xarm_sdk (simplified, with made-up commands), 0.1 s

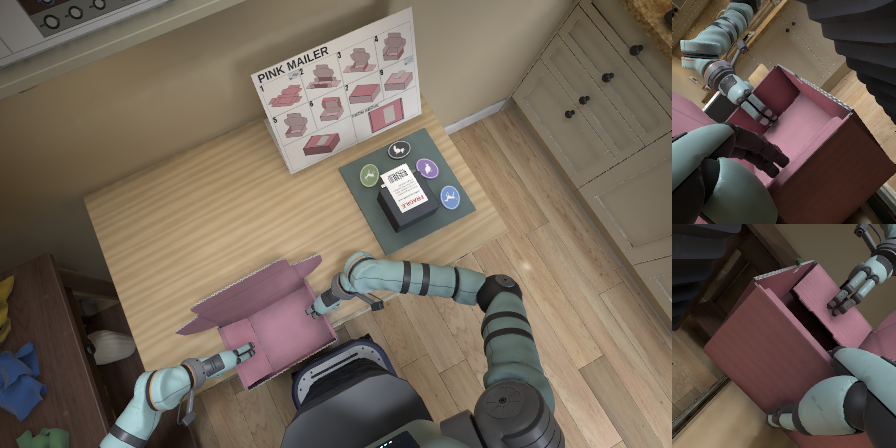R 343 -61 884, 0 6 -100, -4 100 6, 5, tips 13 43 104, 18 60 104, 4 61 105. L 325 177 925, 1 -14 -99, -6 99 -14, 63, tips 13 -2 105, 18 -77 105, 3 -78 106. Base. Camera 262 -54 1940, 24 -12 -96, -45 -89 0
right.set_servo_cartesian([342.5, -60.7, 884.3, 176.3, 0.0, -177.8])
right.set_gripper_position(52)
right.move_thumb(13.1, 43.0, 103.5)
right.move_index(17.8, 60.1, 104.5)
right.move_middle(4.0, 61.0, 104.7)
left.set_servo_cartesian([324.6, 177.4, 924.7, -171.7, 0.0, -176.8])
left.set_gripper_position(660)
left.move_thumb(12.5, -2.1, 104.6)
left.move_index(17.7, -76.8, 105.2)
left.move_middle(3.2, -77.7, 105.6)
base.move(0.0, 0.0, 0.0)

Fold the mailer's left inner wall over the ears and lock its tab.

right.set_servo_cartesian([342.0, -61.5, 876.7, 175.9, -0.2, -177.7])
right.set_gripper_position(0)
right.move_thumb(14.9, 55.9, 97.9)
right.move_index(17.6, 54.3, 103.4)
right.move_middle(4.0, 59.1, 104.3)
left.set_servo_cartesian([326.2, 180.0, 918.2, -172.8, 0.0, -176.8])
left.set_gripper_position(640)
left.move_thumb(12.7, -1.3, 104.4)
left.move_index(17.8, -76.1, 105.3)
left.move_middle(2.6, -74.8, 105.7)
